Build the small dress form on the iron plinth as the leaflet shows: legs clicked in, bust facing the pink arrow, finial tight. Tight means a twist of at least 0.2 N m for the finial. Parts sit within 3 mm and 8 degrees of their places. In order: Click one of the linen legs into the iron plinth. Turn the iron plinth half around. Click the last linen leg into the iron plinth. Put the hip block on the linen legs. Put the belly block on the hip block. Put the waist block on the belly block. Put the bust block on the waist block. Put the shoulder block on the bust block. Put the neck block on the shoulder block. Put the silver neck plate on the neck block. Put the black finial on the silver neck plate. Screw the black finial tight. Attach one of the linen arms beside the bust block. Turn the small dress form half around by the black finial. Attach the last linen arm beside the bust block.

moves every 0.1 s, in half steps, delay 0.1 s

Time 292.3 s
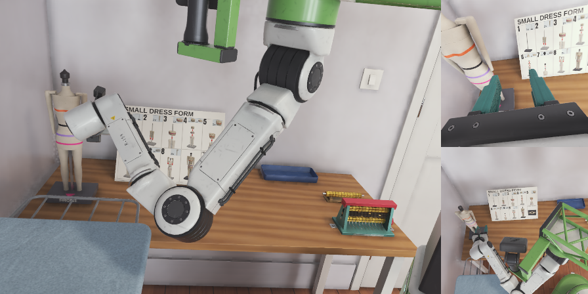C522 R420596500486540590599500515054e493598396

R527490488
R514494495
hold
hold
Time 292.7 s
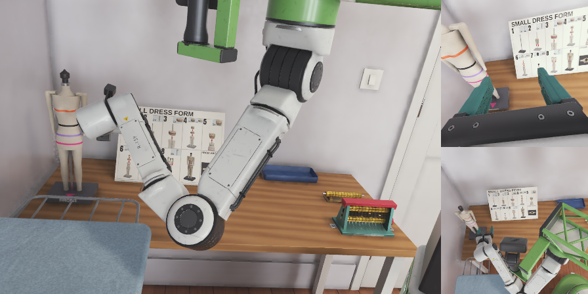C522 R427593497487540591599500515082e498599394

hold
hold
hold
hold
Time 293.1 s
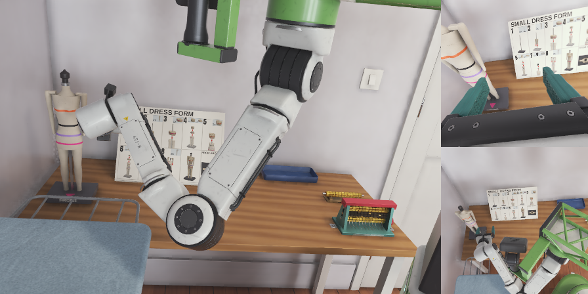C522 R427593497487540591599500514094e498599394

hold
hold
hold
hold
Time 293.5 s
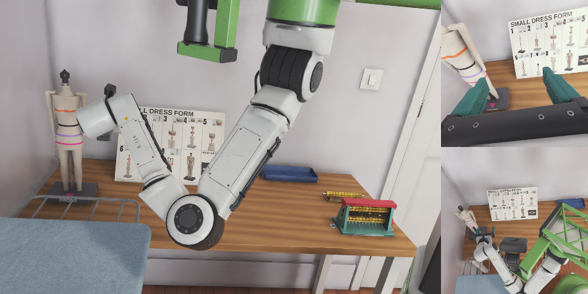C522 R427593497487540591599500514094e498599394

hold
hold
hold
hold
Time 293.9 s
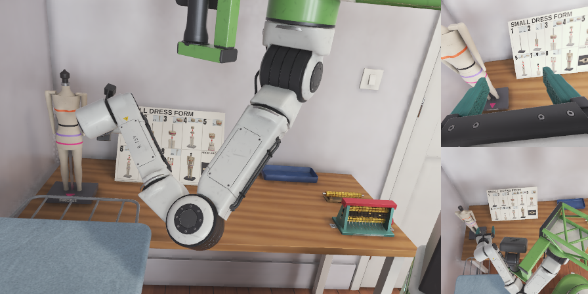C522 R427593497487540591599500514094e498599394

done
